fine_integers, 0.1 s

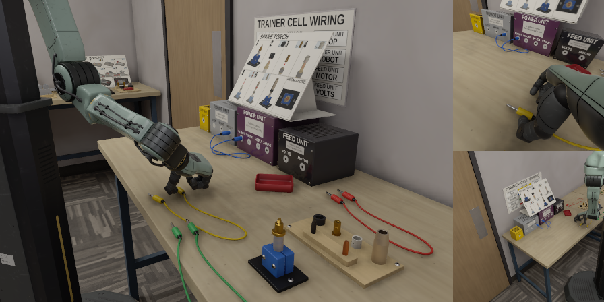R 77 -412 15, 29 34 -89, 82 -57 5, 35, tips 20 18 137, 21 92 136, 8 52 90, -14 49 80. Base. Camera -764 -785 430, 91 27 -32, 28 -96 -1
7683,-41246,1506,-25599,-13650,-6361,3481,2041,1836,13669,2073,9229,13556,794,5226,8965,-1357,4867,7955,0,0,0

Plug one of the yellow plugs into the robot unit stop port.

7141,-40894,788,-25949,-12697,-6110,2839,2103,2266,12940,2173,8829,13056,796,5188,8903,-1355,4867,7965,12,0,0
